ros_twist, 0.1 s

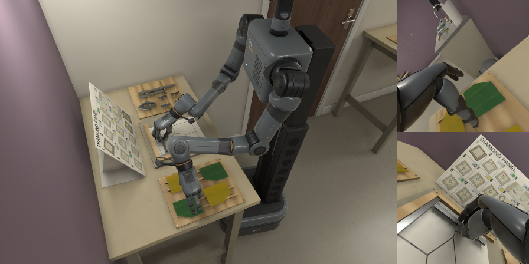R 547 6 28, 22 6 -97, 94 27 23, 6, tips 17 36 123, 25 59 124, 6 58 124, -13 42 57. L 466 386 81, -11 0 -99, 20 -98 -3, 96, tips 17 13 122, 29 -106 123, 6 -107 125, -13 -40 67. Base. Camera 539 942 1061, -12 -67 -73, -98 18 0

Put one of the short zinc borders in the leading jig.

right_twist: {linear: {x: 0.000, y: 0.000, z: 0.000}, angular: {x: 0.00, y: 0.00, z: 0.00}}
right_gripper: {position: 0.000}
right_thumb: {thumb_x: -0.011, thumb_y: -0.080, thumb_z: 0.031}
right_index: {index_x: 0.010, index_y: 0.049, index_z: 0.020}
right_middle: {middle_x: 0.000, middle_y: 0.040, middle_z: 0.011}
right_ring: {ring_x: 0.000, ring_y: 0.000, ring_z: 0.000}
left_twist: {linear: {x: 0.000, y: 0.000, z: 0.000}, angular: {x: 0.00, y: 0.00, z: 0.00}}
left_gripper: {position: 0.096}
left_thumb: {thumb_x: 0.000, thumb_y: 0.000, thumb_z: 0.000}
left_index: {index_x: 0.000, index_y: 0.000, index_z: 0.000}
left_middle: {middle_x: 0.000, middle_y: 0.000, middle_z: 0.000}
left_ring: {ring_x: 0.000, ring_y: 0.000, ring_z: 0.000}
cmd_vel: {linear: {x: 0.000, y: 0.000}, angular: {z: 0.00}}
